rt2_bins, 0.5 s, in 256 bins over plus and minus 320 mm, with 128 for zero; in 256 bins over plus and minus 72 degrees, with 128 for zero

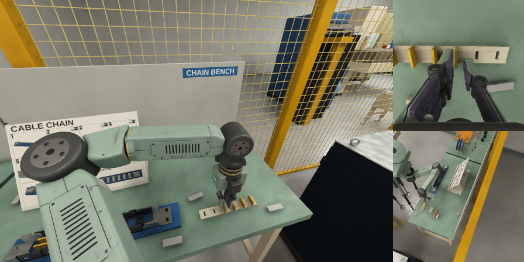R 479 -216 57, 0 1 -100, 9 100 1, 14. Base. Head -20 31. Camera 241 -31 502, 80 -29 -52, -34 -94 0

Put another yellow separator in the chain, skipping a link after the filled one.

0 128 127 127 128 129 127 225 128 128 128 128 128
